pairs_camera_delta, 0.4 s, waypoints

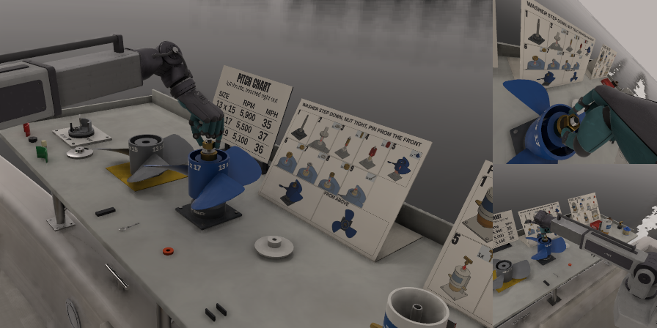R -96 -52 1255, -5 92 38, 93 18 -32, 8, tips 20 27 120, 23 69 123, 7 31 73, -8 28 67, -17 31 57. Base. Camera 1470, 4 -92 -39

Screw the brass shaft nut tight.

position x=+0 y=-1 z=+0 rotation rx=+2.5 ry=-47.5 rz=-20.3 grip=+2 thumb thumb_x=-1 thumb_y=-1 thumb_z=+0 index index_x=+0 index_y=+0 index_z=+0 middle middle_x=+0 middle_y=+0 middle_z=+0 ring ring_x=+0 ring_y=+0 ring_z=+0 little little_x=+0 little_y=+0 little_z=+0 | base forward=+0 left=+0 turn_left=+0.0
